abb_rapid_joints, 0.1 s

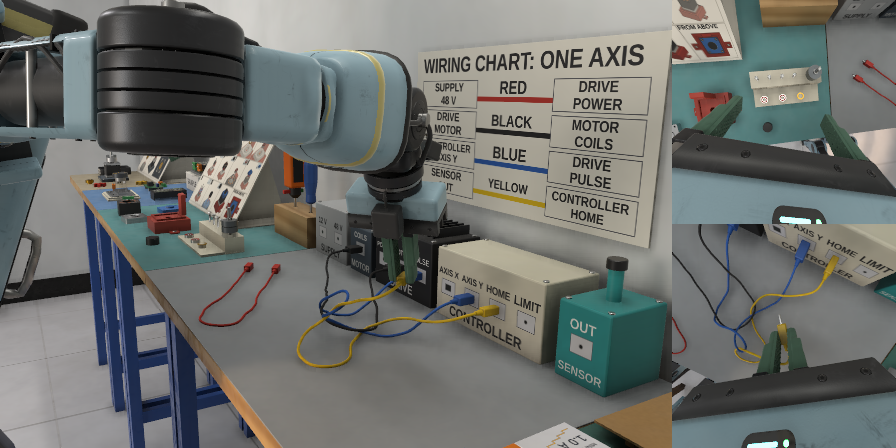R joints 117 71 -102 106 93 -64 -5, 505 -366 123, 26 22 -94, 62 -79 -1, 11. L joints 117 91 -84 131 -92 76 -157, 403 384 213, 40 -13 -91, -31 -95 0, 110. Torso joints 455. Base. Camera 78 -989 350, 46 86 -22, 88 -47 0
T_ROB_R: MoveAbsJ [117.0,71.4,-101.9,105.7,92.5,-63.9,-4.6], vmax, fine, tool0;
T_ROB_R: g_MoveTo 10.9;
T_ROB_L: MoveAbsJ [117.1,91.0,-84.3,131.1,-91.9,76.3,-156.8], vmax, fine, tool0;
T_ROB_L: g_MoveTo 110.0;
Set_torso [455.1];
Set_base [0.0,0.0,0.0];

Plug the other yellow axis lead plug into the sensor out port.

T_ROB_R: MoveAbsJ [116.0,72.8,-100.9,100.4,91.4,-64.0,-1.6], vmax, fine, tool0;
T_ROB_R: g_MoveTo 0.0;
